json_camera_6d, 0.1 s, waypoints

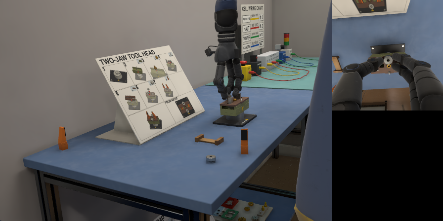R 219 -65 1292, 7 97 24, 66 -23 72, 21, tips 0 -22 176, 15 21 178, -15 22 179. Camera 1233, -7 -97 -25
{"arm": {"position": [0.219, -0.065, 1.292], "rotation": [-0.752, -0.110, 0.650, 0.656, -0.227, 0.720], "gripper": 0.021, "thumb": [0.000, -0.022, 0.176], "index": [0.015, 0.021, 0.178], "middle": [-0.015, 0.022, 0.179]}}

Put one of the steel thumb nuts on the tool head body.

{"arm": {"position": [0.220, -0.065, 1.293], "rotation": [-0.762, -0.107, 0.639, 0.644, -0.229, 0.730], "gripper": 0.012, "thumb": [0.000, -0.019, 0.176], "index": [0.015, 0.017, 0.178], "middle": [-0.015, 0.015, 0.178]}}
